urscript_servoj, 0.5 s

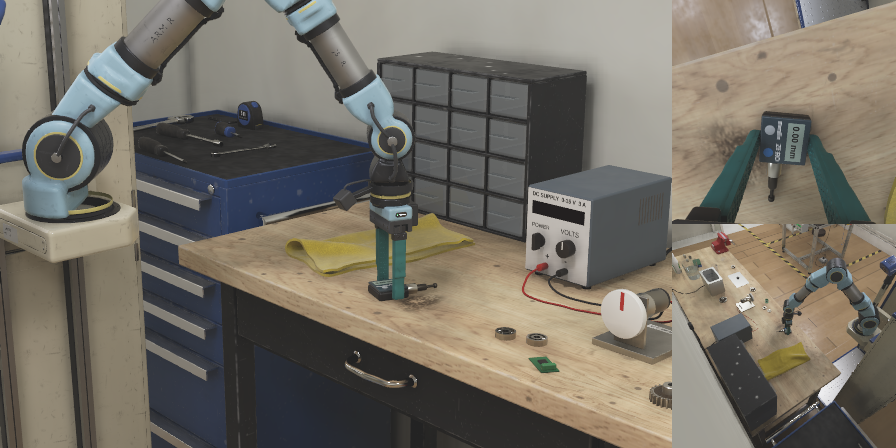R joints 43 37 1 111 -2 32 -20, 532 -460 916, 0 0 -100, 34 94 0, 50. Torso joints 723. Camera -634 -1681 1501, 63 73 -28, 76 -65 -1
servoj([0.7459, 0.6428, 0.0257, 1.9387, -0.0296, 0.5551, -0.3487])
rq_move(96)
set_torso([0.723])

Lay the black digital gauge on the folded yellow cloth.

servoj([0.7460, 0.6325, 0.0262, 1.9383, -0.0292, 0.5667, -0.3487])
rq_move(115)
